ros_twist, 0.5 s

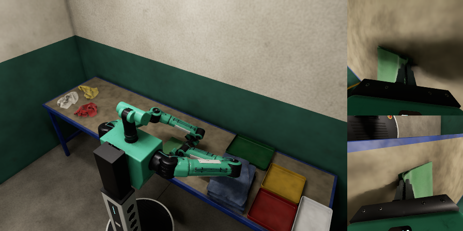R 360 -72 40, 0 55 -84, 1 84 55, 4. L 575 -73 37, 0 55 -83, -1 -83 -55, 4. Base. Camera -639 -777 1470, 64 44 -63, 56 -83 0

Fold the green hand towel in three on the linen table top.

right_twist: {linear: {x: 0.000, y: 0.002, z: 0.004}, angular: {x: 0.00, y: 0.00, z: 0.00}}
right_gripper: {position: 0.002}
left_twist: {linear: {x: 0.000, y: 0.002, z: 0.005}, angular: {x: 0.00, y: 0.00, z: 0.00}}
left_gripper: {position: 0.000}
cmd_vel: {linear: {x: 0.000, y: 0.000}, angular: {z: 0.000}}
